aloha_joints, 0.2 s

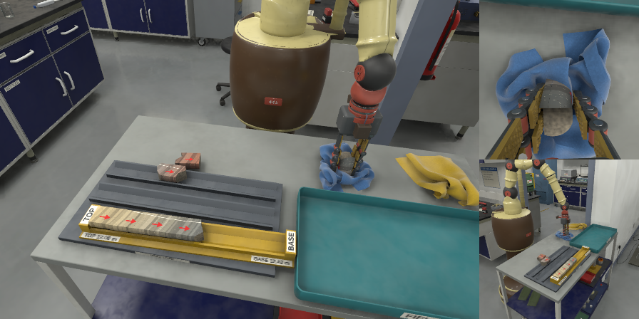R joints -26 12 61 81 1 24 18, 471 216 29, 1 1 -100, 12 -99 -1, 36. Torso joints 271. Base. Camera 1110 5 583, -74 -9 -67, -15 99 3
[-0.450, 0.218, 1.070, 1.417, 0.023, 0.424, 0.309, 0.27, 0.271, 0.000, 0.000, 0.000]

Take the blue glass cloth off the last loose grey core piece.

[-0.453, 0.249, 1.077, 1.399, 0.003, 0.412, 0.332, 0.24, 0.270, 0.000, 0.000, 0.000]
